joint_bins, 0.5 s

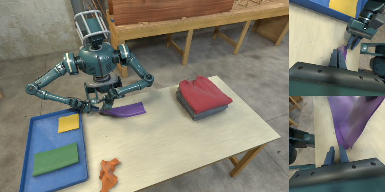R joints 47 68 -92 129 -91 27 -42, 265 -99 818, 0 77 -64, 99 -9 -10, 17. L joints 73 22 -84 103 -87 68 -15, 364 -59 907, -21 -47 -86, -98 6 21, 3. Torso joints 385. Base. Camera 1320 -39 1938, -68 23 -70, 32 95 0

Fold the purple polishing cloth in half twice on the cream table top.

127 128 128 127 129 128 127 38 126 129 126 133 125 126 132 0 128 128 128 128
